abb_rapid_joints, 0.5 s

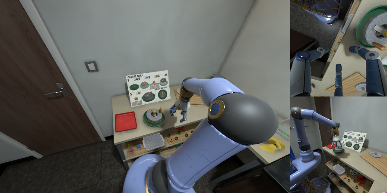R joints -60 -16 -101 115 -17 63 -17, 291 -279 161, 0 0 -100, 96 -27 0, 62, tips 0 -39 147, 34 20 147, -34 20 147. Torso joints 485. Base. Camera 16 112 679, 69 -35 -64, -45 -89 0
MoveAbsJ [-60.4,-15.6,-101.2,114.8,-17.4,63.3,-17.2], vmax, fine, tool0;
g_MoveTo 61.8;
Set_thumb [0.0,-39.0,146.8];
Set_index [33.6,19.6,146.5];
Set_middle [-33.6,19.6,146.5];
Set_torso [484.5];
Set_base [0.0,0.0,0.0];

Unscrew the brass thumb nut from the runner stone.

MoveAbsJ [-74.6,-15.3,-109.1,112.7,-16.0,62.9,10.1], vmax, fine, tool0;
g_MoveTo 61.7;
Set_thumb [0.0,-39.2,146.9];
Set_index [33.7,19.1,146.6];
Set_middle [-33.6,19.1,146.6];
